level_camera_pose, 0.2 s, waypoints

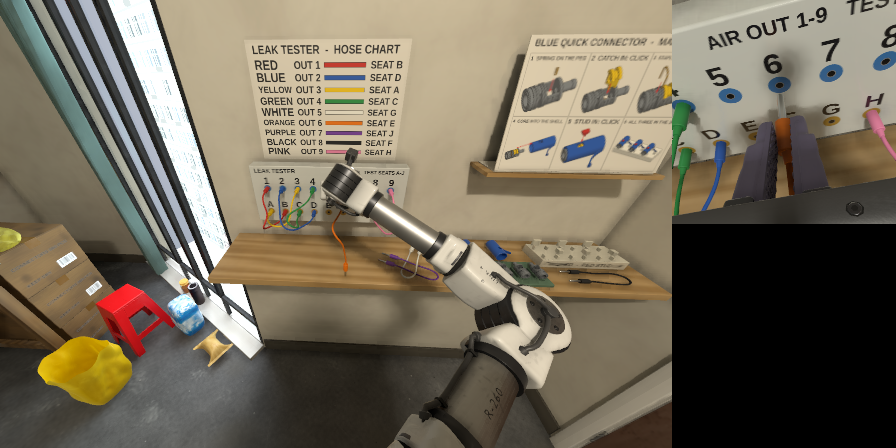R 21 285 605, 4 50 86, 100 0 -5, 12. Base. Camera 1364, 0 54 84, 100 0 0
R505571401504550586600500495012 B500500500

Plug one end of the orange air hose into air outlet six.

R505573403504550586600500495000
